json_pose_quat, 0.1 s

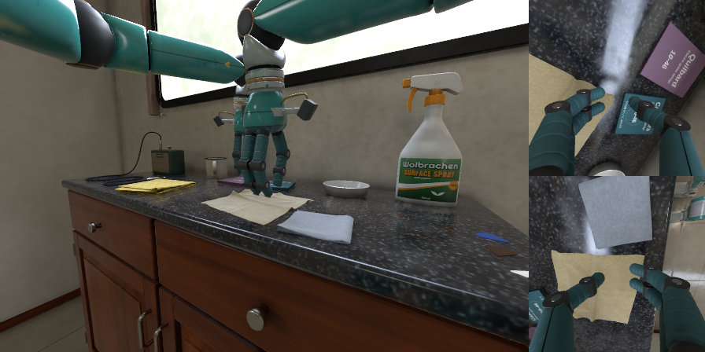R 473 236 881, 13 2 -99, -99 0 -13, 34, tips 0 -26 145, 12 26 147, -12 25 147. L 619 405 894, 17 14 -97, 89 39 22, 33, tips 0 25 145, 12 -25 147, -12 -25 147. Head 33 8. Camera 170 51 942, 83 54 -14, 55 -84 0
{"right": {"position": [0.473, 0.236, 0.881], "rotation": [0.052, -0.705, 0.706, -0.041], "gripper": 0.034, "thumb": [0.000, -0.026, 0.145], "index": [0.012, 0.026, 0.147], "middle": [-0.012, 0.025, 0.147]}, "left": {"position": [0.619, 0.405, 0.894], "rotation": [0.033, 0.540, 0.834, 0.108], "gripper": 0.033, "thumb": [0.000, 0.025, 0.145], "index": [0.012, -0.025, 0.147], "middle": [-0.012, -0.025, 0.147]}, "head": [0.578, 0.139]}

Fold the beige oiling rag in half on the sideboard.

{"right": {"position": [0.486, 0.234, 0.895], "rotation": [0.054, -0.698, 0.713, -0.028], "index": [0.012, 0.025, 0.147]}, "left": {"position": [0.596, 0.400, 0.906], "rotation": [0.017, 0.600, 0.797, 0.073], "thumb": [0.000, 0.026, 0.145], "middle": [-0.012, -0.025, 0.146]}}
